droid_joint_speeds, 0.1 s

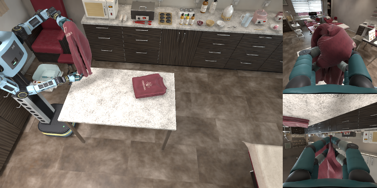R joints 10 -4 -39 73 -152 15 63, 521 137 222, 66 67 -34, -71 70 -1, 0, tips 19 -5 132, 19 10 132, -19 9 133, -19 -6 133. L joints 86 75 -57 115 -89 42 -80, 559 213 712, 79 -55 -26, -57 -82 0, 4, tips 18 11 129, 19 -10 129, -19 -9 129, -19 9 128. Torso joints 934. Base. Camera 1212 -928 1540, -4 56 -83, 100 8 1

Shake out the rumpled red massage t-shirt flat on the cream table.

[-0.06, 0.45, 0.10, 0.69, 0.59, 0.45, 0.19, 1.00, 0.000, 0.000, 0.000, 0.000, 0.000, 0.000, 0.000, 0.000, 0.000, 0.000, 0.000, 0.000, -0.07, 0.05, -0.04, 0.11, -0.10, -0.11, 0.08, 1.00, 0.000, 0.000, 0.000, 0.000, 0.000, 0.000, 0.000, 0.000, 0.000, 0.000, 0.000, 0.000, 0.000, 0.000, 0.000, 0.00]
